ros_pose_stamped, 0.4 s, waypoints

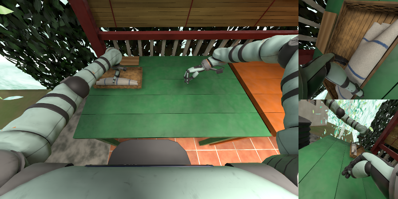R 500 -230 143, -36 22 -91, 27 95 13, 0, tips 12 52 98, 17 33 102, 4 34 100. L 604 245 55, -46 33 -82, -87 1 49, 81, tips 13 8 104, 17 -87 105, 3 -87 105. Base. Head 0 55. Camera 104 -1 608, 51 0 -86, 0 -100 0
right_pose: {position: {x: 0.4998, y: -0.2298, z: 0.1433}, orientation: {x: -0.122, y: -0.968, z: -0.090, w: 0.198}}
right_gripper: {position: 0.0000}
right_thumb: {thumb_x: 0.0120, thumb_y: 0.0516, thumb_z: 0.0977}
right_index: {index_x: 0.0170, index_y: 0.0333, index_z: 0.1017}
right_middle: {middle_x: 0.0041, middle_y: 0.0339, middle_z: 0.1002}
left_pose: {position: {x: 0.6041, y: 0.2448, z: 0.0550}, orientation: {x: 0.642, y: -0.706, z: -0.290, w: 0.063}}
left_gripper: {position: 0.0806}
left_thumb: {thumb_x: 0.0126, thumb_y: 0.0083, thumb_z: 0.1040}
left_index: {index_x: 0.0174, index_y: -0.0875, index_z: 0.1047}
left_middle: {middle_x: 0.0032, middle_y: -0.0874, middle_z: 0.1052}
base: {forward: 0.0000, left: 0.0000, turn_left: 0.000}
head: {pan: 0.000, tilt: 0.959}

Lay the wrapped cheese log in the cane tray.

right_pose: {position: {x: 0.4995, y: -0.2293, z: 0.1434}, orientation: {x: -0.122, y: -0.968, z: -0.090, w: 0.198}}
right_thumb: {thumb_x: 0.0169, thumb_y: 0.0670, thumb_z: 0.0870}
right_index: {index_x: 0.0154, index_y: 0.0195, index_z: 0.0931}
right_middle: {middle_x: 0.0041, middle_y: 0.0311, middle_z: 0.0986}
left_pose: {position: {x: 0.5878, y: 0.2447, z: 0.1274}, orientation: {x: 0.672, y: -0.708, z: -0.213, w: 0.035}}
left_thumb: {thumb_x: 0.0126, thumb_y: 0.0084, thumb_z: 0.1042}
left_index: {index_x: 0.0174, index_y: -0.0877, index_z: 0.1046}
left_middle: {middle_x: 0.0039, middle_y: -0.0882, middle_z: 0.1054}
base: {forward: 0.0001, left: 0.0001, turn_left: 0.000}
head: {pan: -0.001, tilt: 0.959}
